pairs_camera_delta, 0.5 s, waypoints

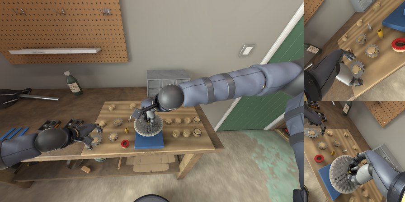R -17 80 479, -1 74 67, -54 -57 62, 38, tips 15 18 124, 24 71 125, 6 71 126, -10 41 62, -21 39 56. L -295 199 533, 0 74 67, -9 67 -74, 78, tips 15 -1 125, 24 -93 125, 6 -94 125, -10 -41 66, -22 -39 60. Base. Camera 543, 0 -75 -66

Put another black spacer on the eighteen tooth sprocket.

R: position x=+0 y=+0 z=+0 grip=+10 thumb thumb_x=+0 thumb_y=-5 thumb_z=+0 index index_x=+0 index_y=+5 index_z=+0 middle middle_x=+0 middle_y=+5 middle_z=+0 ring ring_x=+0 ring_y=+0 ring_z=+0 little little_x=+0 little_y=+0 little_z=+0 | L: position x=+0 y=+3 z=+3 grip=-4 thumb thumb_x=+0 thumb_y=-3 thumb_z=+0 index index_x=+0 index_y=+4 index_z=+0 middle middle_x=+0 middle_y=+4 middle_z=+0 ring ring_x=+0 ring_y=+0 ring_z=+0 little little_x=+0 little_y=+0 little_z=+1
